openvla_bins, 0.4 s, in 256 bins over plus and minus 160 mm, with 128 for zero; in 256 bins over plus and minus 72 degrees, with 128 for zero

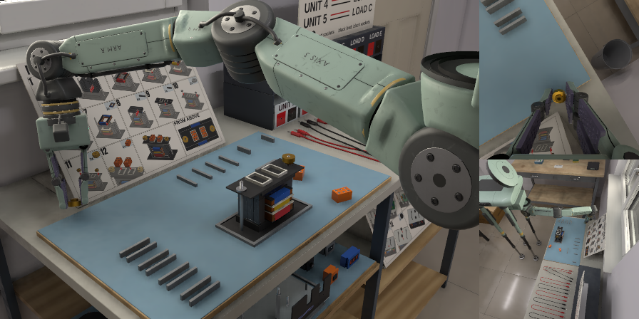R -307 66 901, 7 98 20, -96 12 -26, 23. Base. Camera 512, 0 -90 -44

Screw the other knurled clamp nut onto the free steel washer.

148 124 118 89 161 141 33 128 128 128
